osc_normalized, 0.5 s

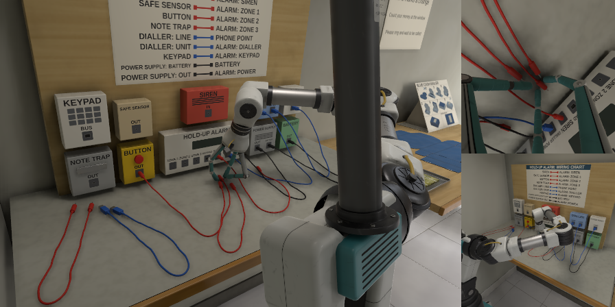R 625 -261 11, 34 -1 -94, 94 -3 34, 26, tips 0 -19 167, 17 10 200, -18 10 200. Base. Camera -79 362 495, 68 -63 -39, -66 -75 5

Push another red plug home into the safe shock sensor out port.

[-0.049, 0.019, 0.271, -0.005, -0.009, -0.285, 0.69, 0.000, 0.000, 0.000, 0.000, 0.000, 0.000, 0.000, 0.000, 0.000, 0.000, 0.000, 0.000]
